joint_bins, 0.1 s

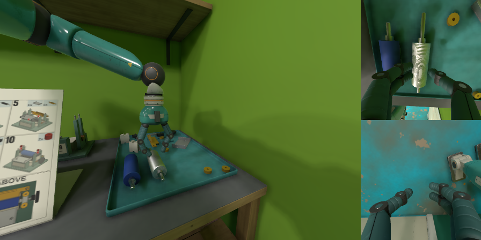R joints -1 34 -76 53 -31 -18 37, -82 -337 347, 0 0 -100, 34 94 0, 33, tips 0 -26 146, 12 24 147, -12 24 147. L joints 78 101 -78 121 -87 68 19, 372 393 874, 0 0 -100, 94 -34 0, 31, tips 0 25 145, 12 -23 147, -12 -23 147. Torso joints 450. Base. Head 46 11. Camera 170 67 1047, 68 70 -19, 72 -70 0

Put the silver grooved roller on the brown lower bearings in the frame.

128 128 128 128 128 128 128 67 128 128 128 128 128 128 128 128 128 126 127 127 127 126 126 127 70 128 131 128 128 125 128 128 125 128 128 128 128 128 128 128
